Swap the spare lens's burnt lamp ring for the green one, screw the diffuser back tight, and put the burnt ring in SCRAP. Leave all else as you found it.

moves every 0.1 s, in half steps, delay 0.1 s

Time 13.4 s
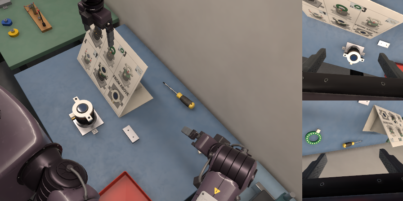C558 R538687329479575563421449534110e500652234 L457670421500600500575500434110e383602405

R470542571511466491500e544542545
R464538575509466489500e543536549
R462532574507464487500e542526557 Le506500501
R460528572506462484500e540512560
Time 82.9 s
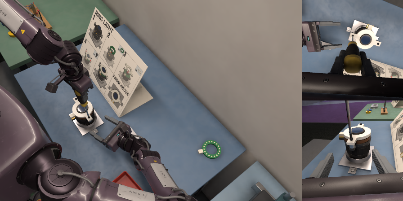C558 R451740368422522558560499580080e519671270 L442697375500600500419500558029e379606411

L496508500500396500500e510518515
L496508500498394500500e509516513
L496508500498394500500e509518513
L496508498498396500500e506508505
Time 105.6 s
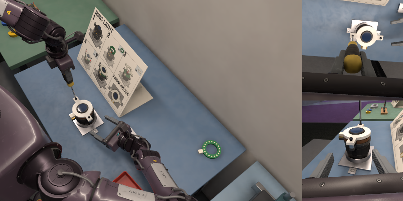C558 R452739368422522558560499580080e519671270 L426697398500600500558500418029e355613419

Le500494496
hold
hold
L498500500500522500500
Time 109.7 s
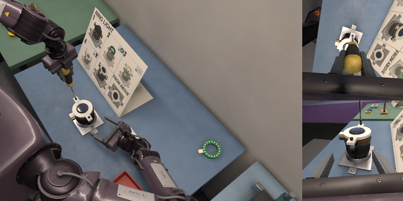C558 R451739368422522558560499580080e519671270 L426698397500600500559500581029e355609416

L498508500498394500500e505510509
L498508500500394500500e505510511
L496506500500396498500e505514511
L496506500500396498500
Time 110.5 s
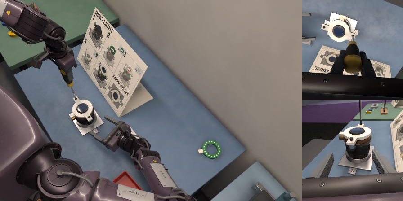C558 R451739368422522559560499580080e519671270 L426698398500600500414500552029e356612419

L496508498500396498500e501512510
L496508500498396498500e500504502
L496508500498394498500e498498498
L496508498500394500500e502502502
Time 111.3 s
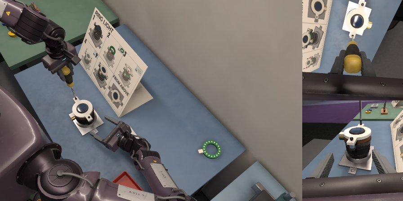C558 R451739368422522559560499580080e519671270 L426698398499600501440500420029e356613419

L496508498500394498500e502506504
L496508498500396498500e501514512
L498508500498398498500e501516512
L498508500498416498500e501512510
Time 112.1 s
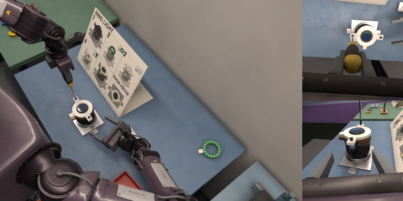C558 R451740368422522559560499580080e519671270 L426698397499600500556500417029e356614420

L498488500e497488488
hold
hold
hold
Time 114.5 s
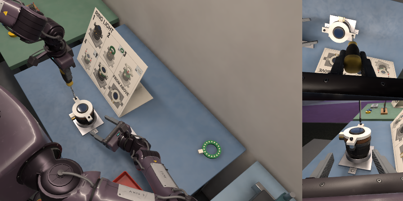C558 R451739368422522558560499580080e519671270 L426696398500600500449500586029e353607414

L496498500500604500500e505506507
L496498500500606500500
L498498500500606500500
L498498498502604500500
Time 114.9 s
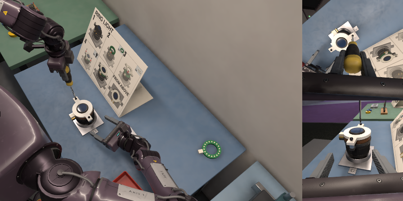C558 R452739368422522559560499580080e519671270 L426696398500600499526500597029e353607414

L498500496500600500500e506504503
L498500498500574500500
L498500500500544500500
L498502500500520500500
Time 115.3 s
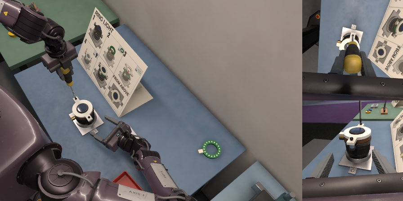C558 R451740368422522558560499580080e519672270 L426697397500600500576500565029e354608415

L496506498500506500500
L496510498
L496510500
L496508500
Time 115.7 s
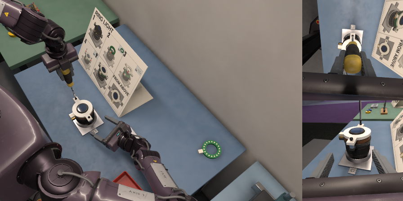C558 R451739368422522559560499580080e519671270 L426698397500600500582500558029e354608415

hold
hold
L496508500500478500500
L496508500500452500500
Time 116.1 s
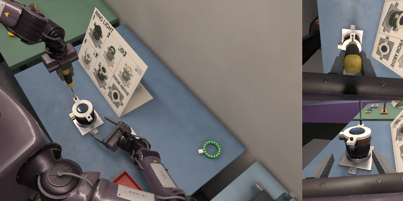C558 R451740368422522559560499580080e519672270 L426698397500600500582500558029e354608415

L498508500500426500500
L498508502500406500500
L496508502500398498500e503512512
L496508500500396498500e501510510
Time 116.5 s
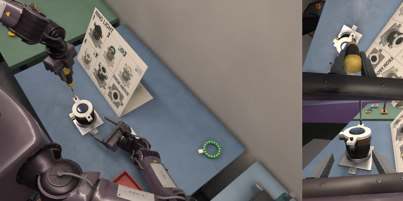C558 R451739368422522559560499580080e519671270 L426698397500600500534500594029e355610417

L496508500500396498500e503512510
L496508500500394500500e503514512
L496508500500394500500e505514513
L496508500500394500500e503510508
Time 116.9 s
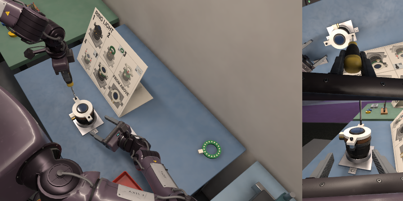C558 R451740368422522558560499580080e519671270 L426698398500600500467500594029e355612418

L498508500500396500500e502496498
L498508500500396498500e502496498
L498508500500394498500e504506504
L498506500500394498500e503512510
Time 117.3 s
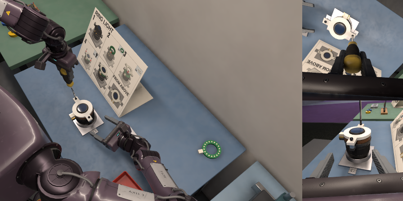C558 R451739368422522559560499580080e519671270 L426698398500600500410500544029e356611418

L500506500500394498500e502504502
L500508500500394498500e500496496
L498508500500396498500e500502502
L498508498500396498500e501510508
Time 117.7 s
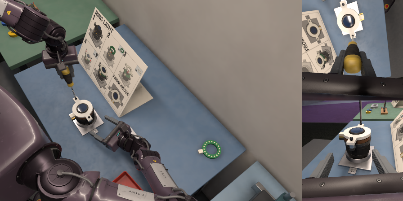C558 R451740368422522558560499580080e519671270 L426698398499600500406499466029e356611418

L498508500500394498500e501514510
L498508500500394498500e498500500
L496508500500396498500e496496498
L496510498500396498500e497506506
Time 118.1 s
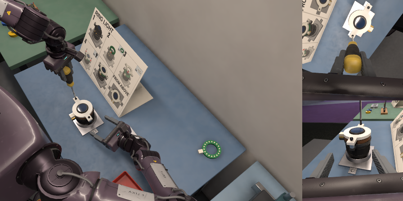C558 R451739368422522558560499580080e519671270 L426698398499600500457500410029e356612419

L496510500500394498500e501514510
L498508500500398498500e503514512
L498508502500416498500e503512510
L498508502500440498500e501510508
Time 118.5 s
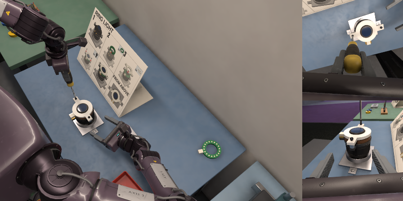C558 R451739368422522559560499580080e519671270 L426698397499600500532501405029e356613419

L496504500500468498500
L496500500500488498500
L498494498
L498490498e499488490
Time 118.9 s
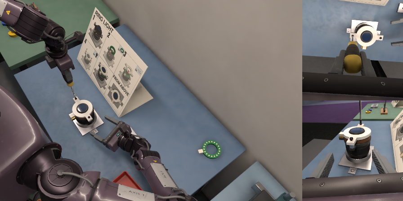C558 R452740368422522558560499580080e519671270 L426698397500600500557500418029e355614420

Le499486490
hold
hold
hold
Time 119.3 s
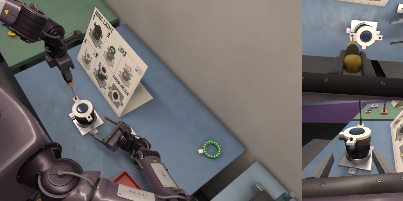C558 R452739368422522559560499580080e519671270 L426696397500600500558500418029e355612419

L498498500500522500500
L498498500500548500500
L498498498500574500500e501492492
L498500498500594500500
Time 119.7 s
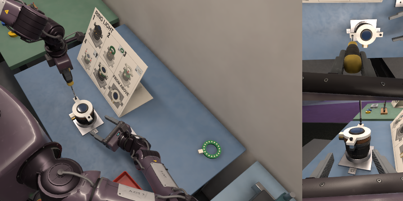C558 R452739368422522558560499580080e519671270 L426696397500600500536500407029e355611418

L498498498502604500500
L496498500502604500500e499488490
L496500500500604500500
L498500500500606500500e499488490
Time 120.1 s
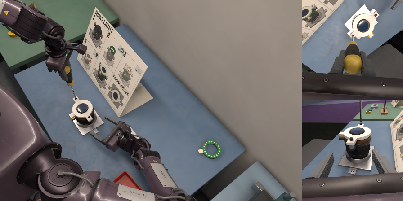C558 R451739368422522558560499580080e519671270 L426696397500600501470500405029e354610416

L498498500500606500500
L498498498500604500500e499486490
L498498500500604498500
L498498500500606498500e501504506
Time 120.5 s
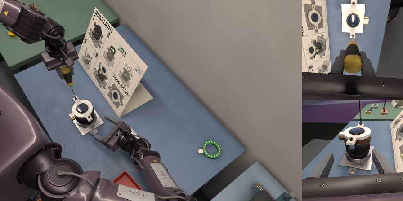C558 R452739368422522559560499580080e519671270 L426696398500600500411500455029e354607414

L496498500500604500500
L498498500500604500500
L498498498500606500500
L498500498500606500500e504504502
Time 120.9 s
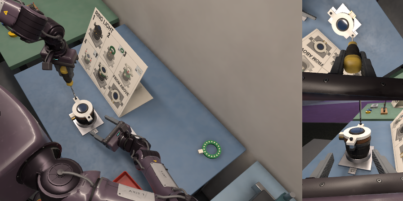C558 R452740368422522558560499580080e519671270 L426696398500600500406500533029e354607414

L496500498500604500500
L496498498500604498500
L498498498500606498500
L498500500500606500500e506504505
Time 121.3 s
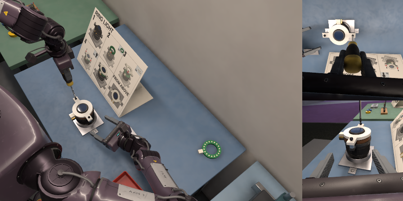C558 R452739368422522558560499580080e519671270 L426696398500600500458500591029e354607414

L496500500500604500500
L498498500500604500500
L498496498500606500500e504498500
L496498498500600500500e505504507
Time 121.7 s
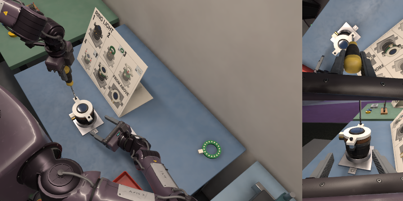C558 R452739368422522558560499580080e519671270 L426696397500600499535500594029e354607414

L496498498500574500500
L498498500500544500500
L498502500500520498500
L496508498
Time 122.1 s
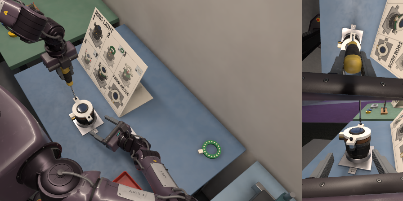C558 R451739368422522559560499580080e519671270 L426696397500600500580500560029e354607414

L496510498500502500500
L498510500
hold
hold
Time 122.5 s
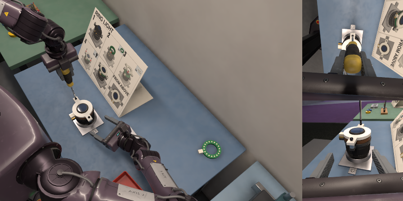C558 R451739368422522558560499580080e519671270 L426698397500600500582500557029e354608415

L496506500
hold
hold
L496506500500486500500
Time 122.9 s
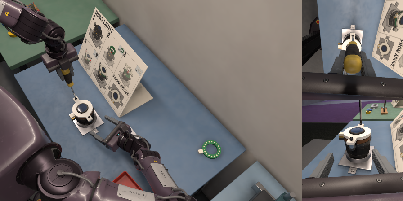C558 R451740368422522559560499580080e519671270 L426698397500600500582500557029e354608415

L498508500500464500500
L498508500500438500500
L496508500500412500500
L496508500500398498500e501512510
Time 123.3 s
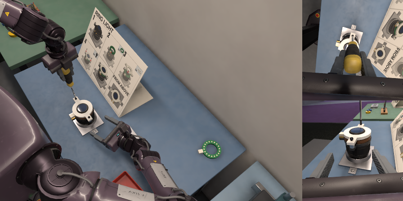C558 R451739368422522559560499580080e519671270 L426698397500600500558500581029e355610417

L496508500500396498500e503510508
L496508500500396500500e507512511
L496508500498394500500e505514513
L496508500498394500500e503514512
